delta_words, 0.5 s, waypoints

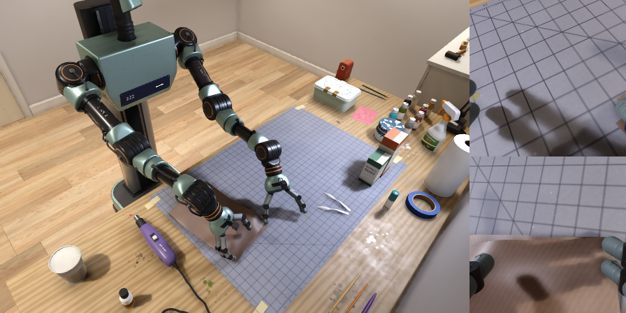R 49 881 518, 53 84 -12, -53 22 -82, 96, tips 0 -57 146, 12 55 146, -12 56 147. L 212 893 634, 28 71 -64, -95 12 -28, 124, tips 0 71 146, 12 -70 146, -12 -70 147. Camera 916, 3 70 72, 100 -4 0

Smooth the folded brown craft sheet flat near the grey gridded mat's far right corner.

R down 5 near 1 tipaway 1 open 3t500500500i500500500m500505500 L right 1 down 2 away 4 tipaway 1 tipright 1 close 1t500499500i500500500m500500500
